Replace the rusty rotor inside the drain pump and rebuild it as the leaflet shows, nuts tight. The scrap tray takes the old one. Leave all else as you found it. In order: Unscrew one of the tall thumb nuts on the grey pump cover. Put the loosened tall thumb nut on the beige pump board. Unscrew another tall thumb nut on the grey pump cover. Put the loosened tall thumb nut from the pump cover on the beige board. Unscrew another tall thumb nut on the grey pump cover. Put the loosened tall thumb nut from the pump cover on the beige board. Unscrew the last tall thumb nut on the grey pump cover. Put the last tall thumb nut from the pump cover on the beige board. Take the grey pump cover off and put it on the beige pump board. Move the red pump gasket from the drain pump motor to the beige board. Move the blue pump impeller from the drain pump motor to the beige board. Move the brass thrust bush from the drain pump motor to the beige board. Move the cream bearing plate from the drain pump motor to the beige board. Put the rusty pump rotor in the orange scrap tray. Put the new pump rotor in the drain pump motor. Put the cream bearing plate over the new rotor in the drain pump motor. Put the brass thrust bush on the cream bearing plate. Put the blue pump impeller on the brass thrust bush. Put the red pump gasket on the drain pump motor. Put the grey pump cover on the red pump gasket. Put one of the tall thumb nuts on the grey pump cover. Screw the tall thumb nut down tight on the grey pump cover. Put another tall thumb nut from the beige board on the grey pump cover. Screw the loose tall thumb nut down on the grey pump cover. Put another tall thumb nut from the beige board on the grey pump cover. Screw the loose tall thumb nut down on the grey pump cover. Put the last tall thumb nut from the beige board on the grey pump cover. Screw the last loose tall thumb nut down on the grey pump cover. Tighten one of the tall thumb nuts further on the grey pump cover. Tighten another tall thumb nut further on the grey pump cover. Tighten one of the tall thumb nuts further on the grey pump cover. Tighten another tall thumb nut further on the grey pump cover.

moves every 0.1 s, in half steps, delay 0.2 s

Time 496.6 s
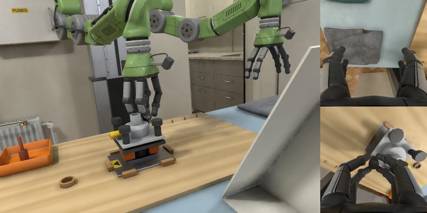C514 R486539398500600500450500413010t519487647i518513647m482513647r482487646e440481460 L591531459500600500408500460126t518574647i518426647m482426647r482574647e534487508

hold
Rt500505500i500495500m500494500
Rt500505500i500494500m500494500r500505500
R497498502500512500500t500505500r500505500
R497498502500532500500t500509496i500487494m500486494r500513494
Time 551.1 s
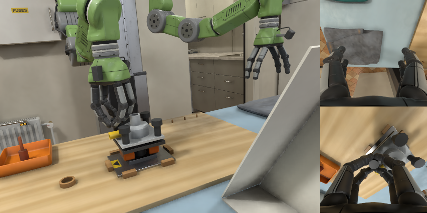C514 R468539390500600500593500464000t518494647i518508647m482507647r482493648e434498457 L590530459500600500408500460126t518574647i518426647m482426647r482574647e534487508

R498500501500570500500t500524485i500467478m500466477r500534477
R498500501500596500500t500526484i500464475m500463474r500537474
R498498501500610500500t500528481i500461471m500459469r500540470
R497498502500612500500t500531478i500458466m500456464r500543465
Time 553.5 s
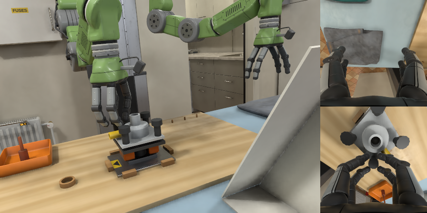C514 R468539390500600501473501404017t519484647i518517647m482516646r482484647e435502455 L590531459500600500408500460126t518574647i518426647m482426647r482574647e534487508

R500472503
R500466503
R501470502500482500500
R504478499500456500500
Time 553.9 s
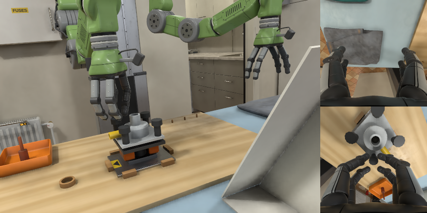C514 R468533390500600501473501404017t519484647i518517647m482517646r482484647e435499454 L590531459500600500408500460126t518574647i518426647m482426647r482574647e534487508

R508486497500430500500
R511490495500410500500
R514494495500396500500
R515498497500390500500
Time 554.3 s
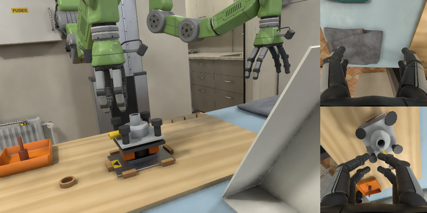C514 R470530389500600501522501402017t519484647i518517647m482517646r482484647e436494453 L590530459500600500408500460126t518574647i518426647m482426647r482574647e534487508

R515498497499388498500
R514498495499386498500
R512498496500388500500
R512498496500388500500
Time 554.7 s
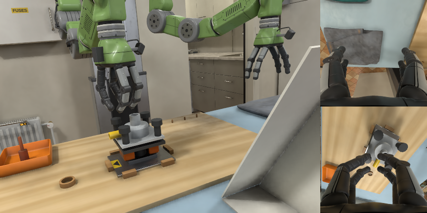C514 R474530388500600500588500453017t519484647i518517647m482517646r482484647e438491453 L590531459500600500408500460126t518574647i518426647m482426647r482574647e534487508

R514498495500386500500
R514498495500386500500
R514498495499388498500
R512498496499388498500
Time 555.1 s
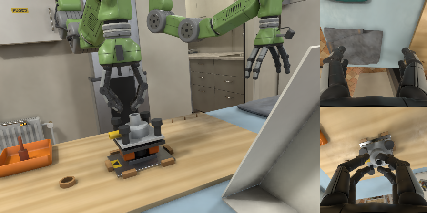C514 R477530387499600500593501536017t519484647i518517647m482517646r482484647e440486451 L590531459500600500408500460126t518574647i518426647m482426647r482574647e534487508

R512500496500388500500
R514498495500386500500
R515498497500386500500
R515498497500388500500
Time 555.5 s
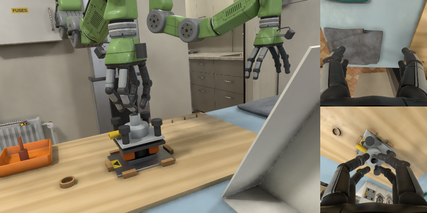C514 R480530385500600500533500595017t519484647i518517647m482517646r482484647e441482450 L590530459500600500408500460126t518574647i518426647m482426647r482574647e534487508

R514498495499386498500
R512498496499388498500
R512498496499388498500
R512498496500386500500
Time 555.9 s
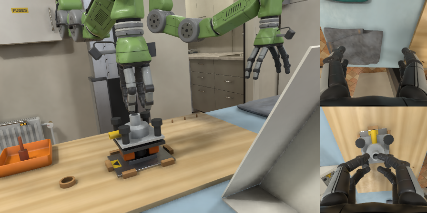C514 R484530384500600500449500586017t519484647i518517647m482517646r482484647e443478449 L591531459500600500408500460126t518574647i518426647m482426647r482574647e534487508

R514498495500386500500
R514498495499388498500
R514500495499388498500
R514498495500388500500
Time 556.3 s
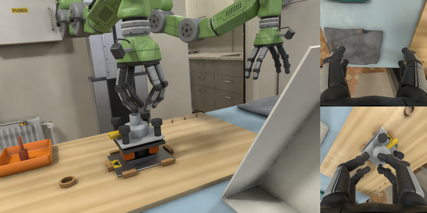C514 R487530382500600500401500517017t519484647i518517647m482517646r482484647e445473447 L590531459500600500408500460126t518574647i518426647m482426647r482574647e534487508

R512498496500390500500
R512498496499396498500e510488490
R510502497499406498500e509494491
R509506496500418500500e510502490
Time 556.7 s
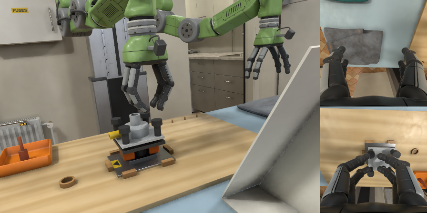C514 R491530381500600500427500432017t519484647i518517647m482517646r482484647e448469446 L591531459500600500408500460126t518574647i518426647m482426647r482574647e534487508

R506516498500436500500e509510491
R504526499499454498500
R501528502499474498500
R498528501
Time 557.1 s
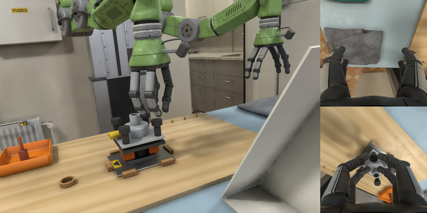C514 R493534380500600500461500408017t519484647i518517647m482517646r482484647e449470444 L591531459500600500408500460126t518574647i518426647m482426647r482574647e534487509

R498520501
R497514502
R497510502500500500500
R497506502
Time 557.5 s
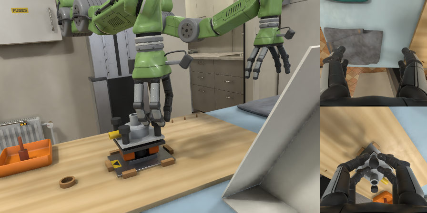C514 R493539380500600500464500407017t519484647i518517647m482517646r482484647e449472444 L591531459500600500408500460126t518574647i518426647m482426647r482574647e534487509

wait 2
Rt500502500i500498500m500499500r500501500
Rt500506500i500495500m500495500r500505500
hold
Rt500506500i500495500m500495500r500505500
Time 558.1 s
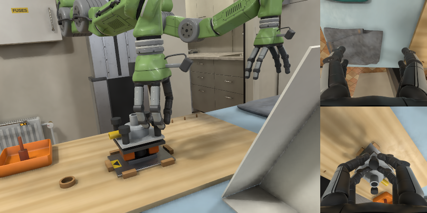C514 R493540380500600500464500407013t519486647i518515647m482516647r482485647e449473444 L591531459500600500408500460126t518574647i518426647m482426647r482574647e534487508

Rt500506500i500495500m500495500r500505500
Rt500506500i500495500m500495500r500505500
R498500501500502500500i500495500m500495500r500505500
R497500500500518500500i500495500m500495500r500505500
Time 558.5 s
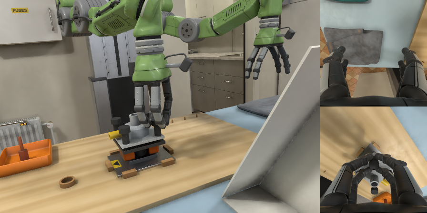C514 R493540380500600500464500407000t519494647i518509647m482509647r482491647e449473444 L591531459500600500408500460126t518574647i518426647m482426647r482574647e534487508

R497498500500538500500t500510495i500486494m500487494r500513494
R498498501499568498500t500520488i500472483m500473484r500527484
R498498501499594498500t500523486i500469479m500470480r500531480
R497498502500606500500t499528482i500462472m500463473r500536473
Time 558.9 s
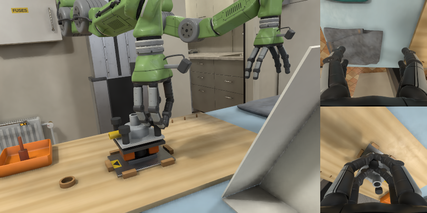C514 R493540380500600500431500428000t519496646i518506646m482505646r482495646e449474444 L590531459500600500408500460126t518574647i518426647m482426647r482574647e534487508

R497498502500610500500t499530479i500459468m500460469r500539469
R498498501500612500500t499533476i500456463m500457464r500542464
R498498501500610500500t500534475i500455461m500456462r500543462
R497498502500610500500
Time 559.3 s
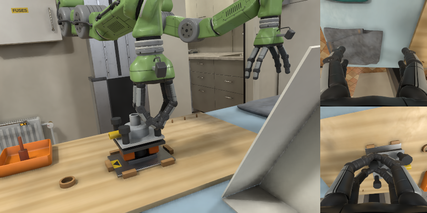C514 R493540380500600500400500503000t518497646i518506646m482505646r482496645e449478444 L591531459500600500408500460126t518574647i518426647m482426647r482574647e534487508

R497498502500610500500
R498498501500610500500
R498498501500610500500
R497498502500610500500
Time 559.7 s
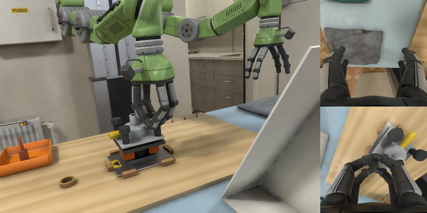C514 R493540380500600500428500569000t519497646i518506646m482505646r482496645e449481444 L591531459500600500408500460126t518574647i518426647m482426647r482574647e534487509

R497498502500610500500
R498498501500612500500t499533475
R497500500500610500500
R498500501500610500500r500541464
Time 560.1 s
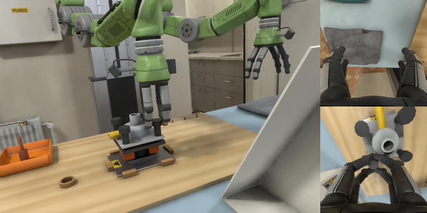C514 R493540380500600500504500600000t519498645i518505645m482504645r482498644e449484444 L591531459500600500408500460126t518574647i518426647m482426647r482574647e534487509

R498500501500610500500e502500496
R498498501500610500500
R498498504500610500500t500532476i500457464m500457464r500540466
R497498502500610500500m500457464
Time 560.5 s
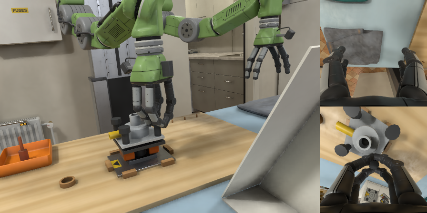C514 R493540380500600500577500564000t519497646i518505645m482505646r482497644e449485444 L590530459500600500408500460126t518574647i518426647m482426647r482574647e534487509

R498498501500610500500t500533475i500456462m500456462r500542464
R497498502500612500500i500455461m500455461
R497498502500612500500
R497500502500610500500
